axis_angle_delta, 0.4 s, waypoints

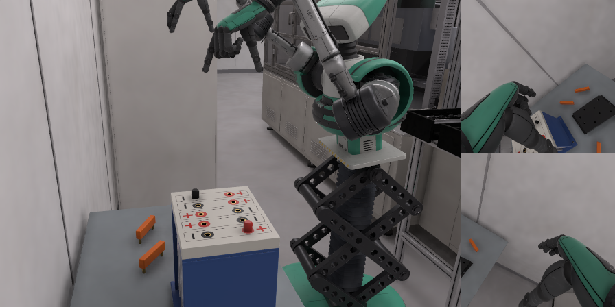R 544 -18 553, 0 0 -100, 100 0 0, 96, tips 15 -12 123, 21 106 124, 4 106 125, -13 107 122, -28 104 102. L 481 352 489, 0 0 -100, -100 0 0, 72, tips 15 12 123, 15 -105 124, 6 -44 74, -10 -40 66, -21 -39 60. Base. Camera 622 1217 607, -15 -93 -34, -99 15 1

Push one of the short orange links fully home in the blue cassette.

right position: 0.0 0.0 0.0
left position: -1.2 -2.5 -6.2; rotation: -0.31 0.36 -0.88 1.4; gripper: 5.1; thumb: 0.0 -1.4 0.1; index: 0.0 1.9 0.2; middle: 0.0 0.0 0.0; ring: 0.0 0.0 0.0; little: 0.0 0.0 0.0
base: 0.0 0.0 0.0
